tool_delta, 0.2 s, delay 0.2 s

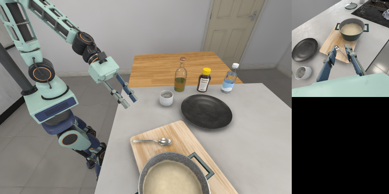R -88 338 390, 59 64 -50, -59 -7 -80, 36. Camera 1511, -4 64 77, 100 6 0

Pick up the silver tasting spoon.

R484504532510494492500
